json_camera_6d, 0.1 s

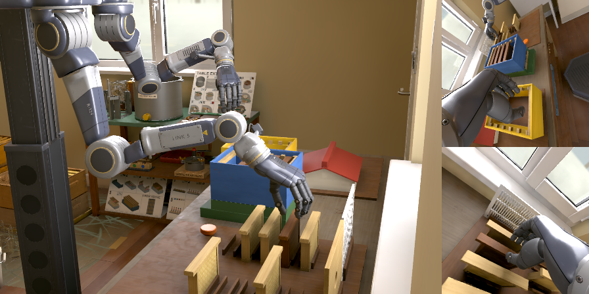R 162 143 1184, 14 95 28, 93 -3 -36, 26, tips 15 26 125, 21 67 126, 4 67 125, -12 68 122, -28 70 110. L 10 -135 1737, 3 96 27, -14 -27 95, 29, tips 15 -25 124, 21 -69 126, 4 -69 126, -12 -69 121, -28 -71 109. Base. Camera 605, -2 -96 -28
{"right": {"position": [0.162, 0.143, 1.184], "rotation": [0.335, -0.309, 0.890, 0.931, -0.035, -0.363], "gripper": 0.026, "thumb": [0.015, 0.026, 0.125], "index": [0.021, 0.067, 0.126], "middle": [0.004, 0.067, 0.125], "ring": [-0.012, 0.068, 0.122], "little": [-0.028, 0.070, 0.110]}, "left": {"position": [0.010, -0.135, 1.737], "rotation": [-0.990, 0.063, -0.123, -0.136, -0.268, 0.954], "gripper": 0.029, "thumb": [0.015, -0.025, 0.124], "index": [0.021, -0.069, 0.126], "middle": [0.004, -0.069, 0.126], "ring": [-0.012, -0.069, 0.121], "little": [-0.028, -0.071, 0.109]}, "base": [0.000, 0.000, 0.000]}

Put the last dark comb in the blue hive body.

{"right": {"position": [0.163, 0.146, 1.186], "rotation": [0.335, -0.309, 0.890, 0.931, -0.035, -0.363], "gripper": 0.026, "thumb": [0.015, 0.026, 0.125], "index": [0.021, 0.068, 0.126], "middle": [0.004, 0.067, 0.125], "ring": [-0.012, 0.068, 0.122], "little": [-0.028, 0.070, 0.110]}, "left": {"position": [0.011, -0.135, 1.737], "rotation": [-0.990, 0.063, -0.123, -0.136, -0.268, 0.954], "gripper": 0.029, "thumb": [0.015, -0.025, 0.124], "index": [0.021, -0.069, 0.126], "middle": [0.004, -0.069, 0.126], "ring": [-0.012, -0.069, 0.122], "little": [-0.028, -0.071, 0.109]}, "base": [0.000, 0.000, 0.000]}
